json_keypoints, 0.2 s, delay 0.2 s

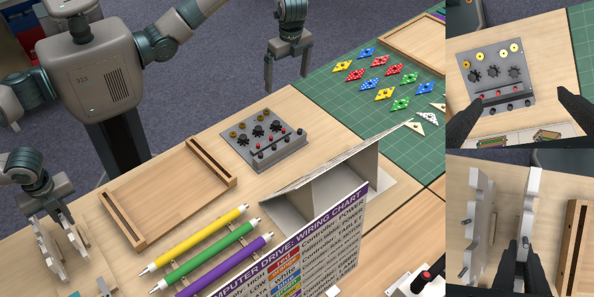R 513 -262 975, 0 0 -100, -10 99 0, 12. L 455 521 1086, 0 0 -100, 0 100 0, 128. Base. Camera 1225 -96 1902, -59 28 -76, 49 87 -6
{"right": {"points": [513.1, -262.1, 1095.3, 514.6, -277.5, 975.2, 511.4, -245.7, 975.3]}, "left": {"points": [455.2, 520.6, 1206.3, 454.9, 594.6, 1086.3, 455.0, 446.6, 1086.4]}, "base": [0.0, 0.0, 0.000]}

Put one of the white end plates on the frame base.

{"right": {"points": [510.6, -248.2, 1141.2, 511.4, -257.9, 1021.2, 509.4, -237.9, 1021.2]}, "left": {"points": [455.0, 520.8, 1206.1, 454.9, 594.7, 1086.1, 455.0, 446.7, 1086.2]}}
